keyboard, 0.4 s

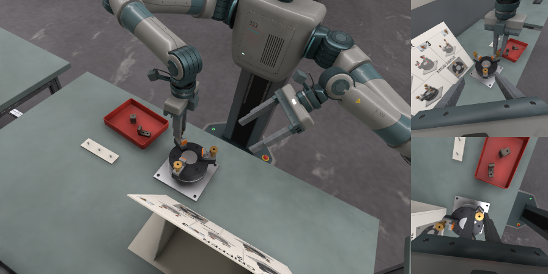R -2 658 553, 0 100 0, 40 0 92, 23. L 197 570 485, -71 69 -15, -22 -1 98, 90. Base. Camera 805, 10 77 63, 99 -12 0

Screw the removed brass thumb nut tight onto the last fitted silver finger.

R> z10
